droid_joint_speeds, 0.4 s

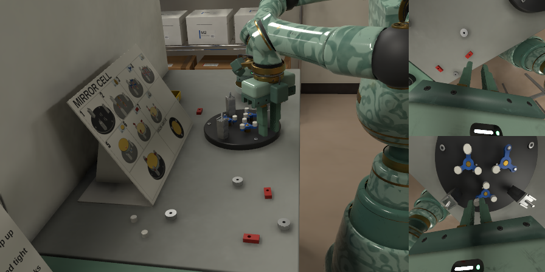R joints 90 8 -99 89 -125 96 -19, 436 20 74, 0 0 -100, 95 -32 0, 13. L joints 105 72 -102 123 123 -104 36, 384 327 155, 0 0 -100, -73 -68 0, 22. Torso joints 371. Base. Camera 330 1147 587, 21 -85 -48, -98 -20 -8

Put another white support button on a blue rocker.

[-0.01, 0.00, -0.01, -0.01, 0.00, -0.01, 0.00, 1.00, 0.00, 0.00, 0.00, 0.00, 0.00, 0.00, 0.00, 0.80, 0.000, 0.000, 0.000, 0.000]
